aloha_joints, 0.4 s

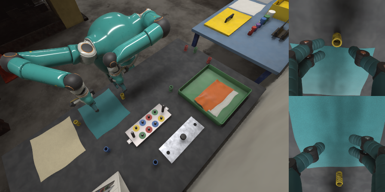R joints 91 122 -58 133 112 -82 -144, 337 -381 112, 0 0 -100, -100 -2 0, 39, tips 0 -29 146, 12 27 147, -12 27 147. L joints 142 12 -84 86 -67 80 102, 333 -191 109, 0 0 -100, 100 2 0, 39, tips 0 28 146, 12 -28 147, -12 -28 147. Torso joints 379. Base. Camera 802 -351 777, -42 30 -86, 64 76 -5
[2.481, 0.216, -1.470, 1.493, -1.168, 1.396, 1.779, 0.31, 0.000, 0.028, 0.146, 0.012, -0.028, 0.147, -0.012, -0.028, 0.147, 1.596, 2.127, -1.021, 2.318, 1.954, -1.436, -2.517, 0.31, 0.000, -0.029, 0.146, 0.012, 0.027, 0.147, -0.012, 0.027, 0.147, 0.379, 0.000, 0.000, 0.000]

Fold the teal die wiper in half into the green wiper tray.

[2.480, 0.217, -1.470, 1.495, -1.168, 1.395, 1.780, 0.31, 0.000, 0.028, 0.146, 0.012, -0.028, 0.147, -0.012, -0.028, 0.147, 1.596, 2.126, -1.019, 2.319, 1.954, -1.437, -2.514, 0.31, 0.000, -0.029, 0.146, 0.012, 0.028, 0.147, -0.012, 0.028, 0.147, 0.379, 0.000, -0.043, -0.001]
